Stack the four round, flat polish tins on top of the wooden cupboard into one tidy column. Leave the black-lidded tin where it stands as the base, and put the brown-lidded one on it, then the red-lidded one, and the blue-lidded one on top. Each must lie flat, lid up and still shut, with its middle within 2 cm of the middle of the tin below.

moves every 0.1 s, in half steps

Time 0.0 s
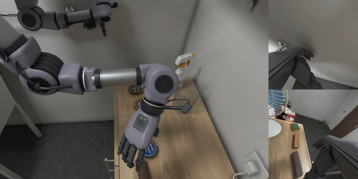C547 R514626305511599502443508418096t515488623i526605624m505606625r484606622l460602603e443581337 L454624479504600502568499426096t515512623i526395624m505394625r484394622l460398603e393588434

hold
R503500503499492499500t500503501i500497501m500496500r500496500l501497501 L501502499499500499500
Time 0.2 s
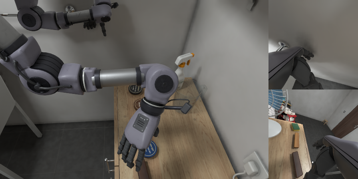C547 R514626305511599502444508418096t515488623i526605624m505606625r484606622l460602603e443581337 L454624479504600502568498426096t515512623i526395624m505394625r484394622l460398603e393588434

R506500508494480495500t500504501i500495501m500495500r500495500l501497502 L503504497496500499500
R511502515488464492500t500505501m500495500r500495500 L503508497494502497500
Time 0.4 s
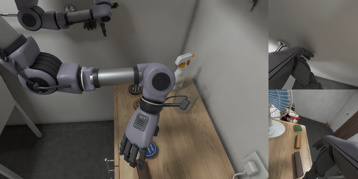C547 R515626306513599500452507413095t515491624i525601626m505602625r484602622l461599604e441582338 L455625478505600500568497426096t515512623i526395624m505394625r484394622l460398603e394588434

R514504524484450491500t500506502i500496501m500498500l500499501 L504510496493502496500
R518504528480438489500t500514502i500493501m500496500 L505512491490502496500
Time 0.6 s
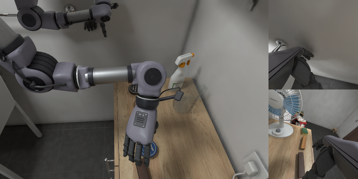C547 R517626309517599497471502404090t515495625i525599626m505601625r484600622l461599605e437584341 L455626478507600497567493426096t515512623i526395624m505394625r484394622l460398603e393589434

R520504532474430490500t500499500i500500499m500499500 L508514488487502493500
R520502537471426490500t500496499i500502499 L509514490487502493500
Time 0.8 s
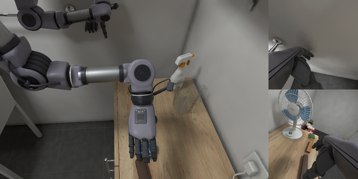C547 R519626312521597492497493400086t515498626i525597626m505599625r484600622l461598605e430586345 L456627476509599492566488426096t515512623i526395624m505394625r484394622l460398603e393589435

R519500542468424490500 L508514488486502495500
R517498543466424490500m500501500 L509512487486502495500
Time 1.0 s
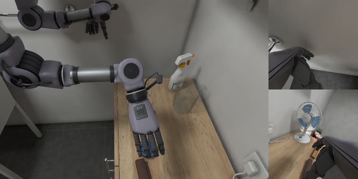C547 R522626316527596488523481405091t515494625i525600625m505600625r484600622l461598605e423588348 L457629475510599487565483426096t515512623i526395624m505394625r484394622l460398603e393589436

R516496545466426490500 L509512487487502493500
R515494549466426490500 L508512488488502495500
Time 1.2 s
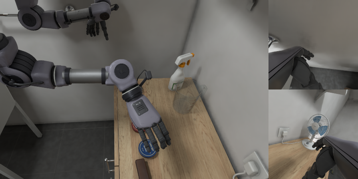C547 R523625321533593484547469417092t515493624i525600625m505600625r484600622l461598605e416589349 L458630473513598483564479427096t515512623i526395624m505394625r484394622l460398603e393589436

R515494555463426490500 L508510488488502495500
R512494558463426490500 L507508490490502496500
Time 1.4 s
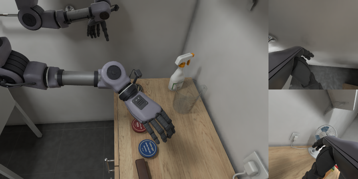C547 R525624327540589481565457438092t515493624i525600625m505600625r484600622l461598605e410590350 L459631472514597479563475427096t515512623i526395624m505394625r484394622l460398603e392589437

R508494562463426490500 L504506493493500496500
R504492564461426489500 L504504496
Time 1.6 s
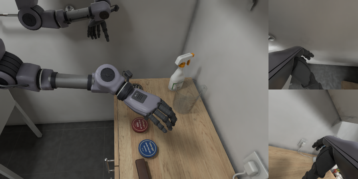C547 R526623333548585480577448464092t515493624i525600625m505600625r484600622l461598605e405590349 L460632471515596476563472428096t515512623i526395624m505394625r484394622l460398603e392589437

R501492566461428489500 L501500499499500499500
R498492567463428487500
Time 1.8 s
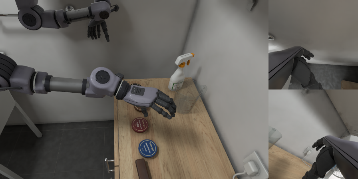C547 R527622341557580482581441493092t515493624i525600625m505600625r484600622l461598605e401590346 L460632471515596476563472428096t515512623i526395624m505394625r484394622l460398603e392589437

R496494567463428487500
R490496567463428487500
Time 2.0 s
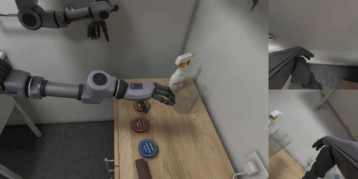C547 R526622348564576486576439522092t515493624i525600625m505600625r484600622l461598605e399590342 L460632471515596476563472428096t515512623i526395624m505394625r484394622l460398603e392589437

R487496567463426487500
R484494564461426486500
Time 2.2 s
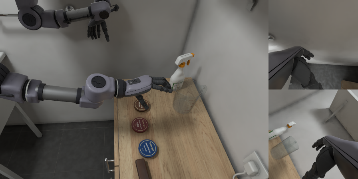C547 R525621355570571493564441549092t515493624i525600625m505600625r484600622l461598605e398590339 L460632471515596476563472428096t515512623i526395624m505394625r484394622l460398603e392589437

R481496559461430486500
R477498558460428485500
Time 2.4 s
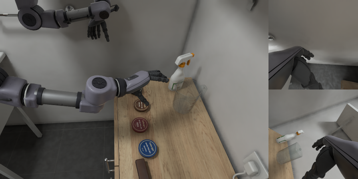C547 R523620362575566501546447571092t515493624i525600625m505600625r484600622l461598605e399590335 L460632471515596476563472428096t515512623i526395624m505394625r484394622l460398603e392589437

R474502555463428485500
R475502551463428485500
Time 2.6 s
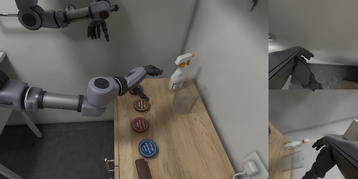C547 R521620367577564509528454584092t515493624i525600625m505600625r484600622l461598605e401590332 L460632471515596476563472428096t515512623i526395624m505394625r484394622l460398603e392589437

R475502548463428485500
R475502542467432486500
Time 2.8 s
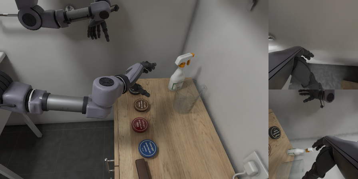C547 R517620373577560522497469595092t515493624i525600625m505600625r484600622l461598605e405590329 L460632471515596476563472428096t515512623i526395624m505394625r484394622l460398603e392589437

R475500539471436487500
R479500532474444490500
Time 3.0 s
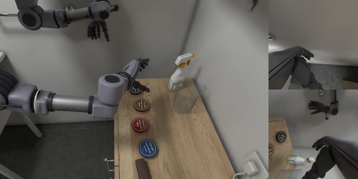C547 R515621377574559531479478595092t515493624i525600625m505600625r484600622l461598605e410589328 L460632471515596476563472428096t515512623i526395624m505394625r484394622l460398603e392589437

R484498523481456494500
R489498517488470495500
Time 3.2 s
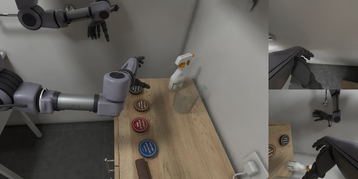C547 R513620381570560539460487591092t515493624i525600625m505600625r484600622l461598605e413589328 L460632471515596476563472428096t515512623i526395624m505394625r484394622l460398603e392589437

R493500510494482497500
R497500506
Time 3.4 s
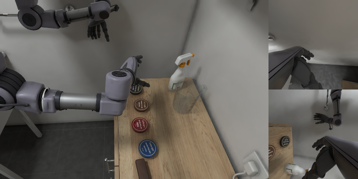C547 R512620382569560542456488589092t515493624i525600625m505600625r484600622l461598605e415589329 L460632471515596476563472428096t515512623i526395624m505394625r484394622l460398603e392589437

hold
hold
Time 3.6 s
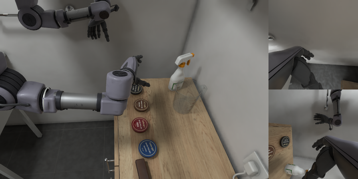C547 R512620382568560542455488589092t515493624i525600625m505600625r484600622l461598605e416589329 L460632471515596476563472428096t515512623i526395624m505394625r484394622l460398603e392589437

hold
L500502500
R500508500e501508499 L500508500e501508501
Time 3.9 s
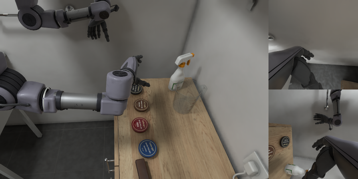C547 R512620382568560542455488589092t515493624i525600625m505600625r484600622l461598605e416589329 L460632471515596476563472428096t515512623i526395624m505394625r484394622l460398603e392589437

R500520500e501520499 L500520500e501520501
R499532499e500534500 L500532500e501534501
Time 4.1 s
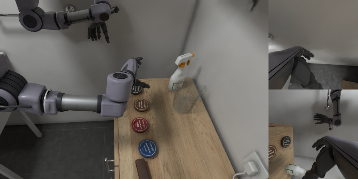C547 R512623382568560542455488589092t515493624i525600625m505600625r484600622l461598605e416591329 L460635471515596476563472428096t515512623i526395624m505394625r484394622l460398603e392591437

R500544500e500540500 L500544500e500540500
R500554500e501542501 L500554500e499544501
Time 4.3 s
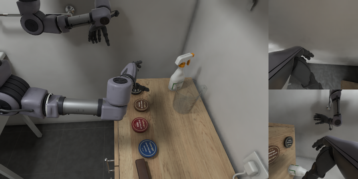C547 R512629382568560542455488589092t515493624i525600625m505600625r484600622l461598605e416595329 L460640471515596476563472428096t515512623i526395624m505394625r484394622l460398603e392595437

R500550500e501542501 L500550500e499542501
R500544500e500542500 L500544500e500542500
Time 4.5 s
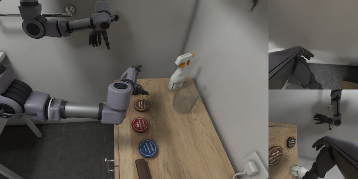C547 R512634382568560542455488589092t515493624i525600625m505600625r484600622l461598605e416599329 L460645471515596476563472428096t515512623i526395624m505394625r484394622l460398603e392600437

R500540500e500542500 L500540500e500542500
R500542500e500542500 L500542500e500542500
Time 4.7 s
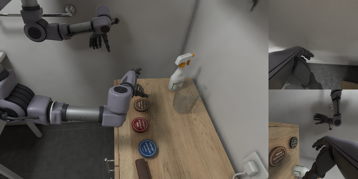C547 R512638382568560542455488589092t515493624i525600625m505600625r484600622l461598605e416604329 L460650471515596476563472428096t515512623i526395624m505394625r484394622l460398603e392604437

R500542500e500542500 L500542500e500542500
R500540500e500540500 L500540500e500542500
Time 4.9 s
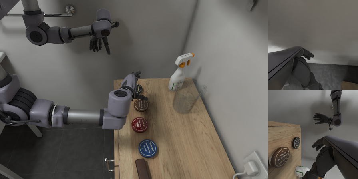C547 R512642382568560542455488589092t515493624i525600625m505600625r484600622l461598605e416608329 L460653471515596476563472428096t515512623i526395624m505394625r484394622l460398603e392609437

R500540500e501542499 L500540500e500542500
R500542500e500542500 L500540500e500542500
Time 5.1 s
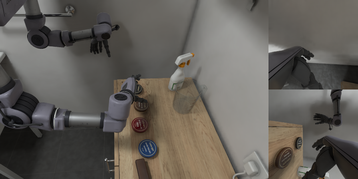C547 R512646382568560542455488589092t515493624i525600625m505600625r484600622l461598605e416613329 L460658471515596476563472428096t515512623i526395624m505394625r484394622l460398603e392613437

R500540500e501542499 L500540500e500542500
R500542500e500542500 L500542500e500542500
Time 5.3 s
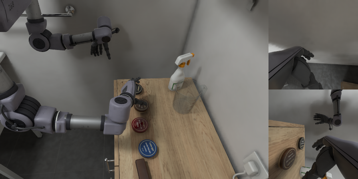C547 R512652382568560542455488589092t515493624i525600625m505600625r484600622l461598605e416617329 L460663471515596476563472428096t515512623i526395624m505394625r484394622l460398603e392618437

R500542500e501542499 L500542500e500542500
R500534500e501542499 L500536500e503542500
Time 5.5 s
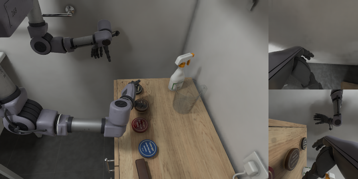C547 R512656382568560542455488589092t515493624i525600625m505600625r484600622l461598605e416622329 L460667471515596476563472428096t515512623i526395624m505394625r484394622l460398603e392622437

R500522500e500536497 L500524500e503536500
hold
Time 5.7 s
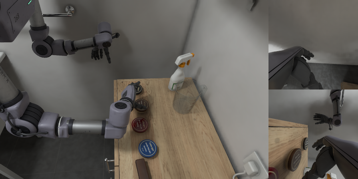C547 R512658382568560542455488589092t515493624i525600625m505600625r484600622l461598605e416626329 L460669471515596476563472428096t515512623i526395624m505394625r484394622l460398603e392626437

hold
hold
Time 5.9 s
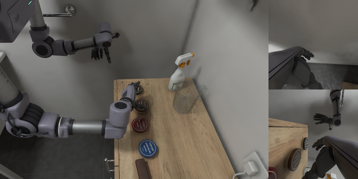C547 R512658382568560542455488589092t515493624i525600625m505600625r484600622l461598605e416626329 L460669471515596476563472428096t515512623i526395624m505394625r484394622l460398603e392627437

hold
hold
R504512504
